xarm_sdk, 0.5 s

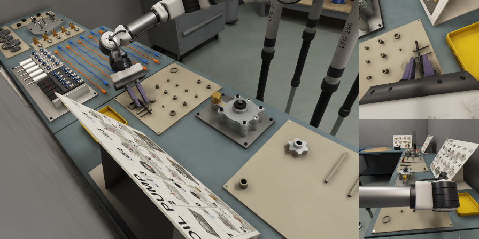R 782 -96 20, -3 70 -71, 100 5 0, 20. Base. Camera 923 521 527, -28 -65 -71, -85 51 -13
arm.set_servo_cartesian([781.8, -96.0, 20.3, 179.8, -44.9, 93.1])
arm.set_gripper_position(155)
base.move(0.0, 0.0, 0.0)

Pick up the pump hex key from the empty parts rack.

arm.set_servo_cartesian([781.8, -96.0, 17.3, 179.7, -44.8, 93.1])
arm.set_gripper_position(1)
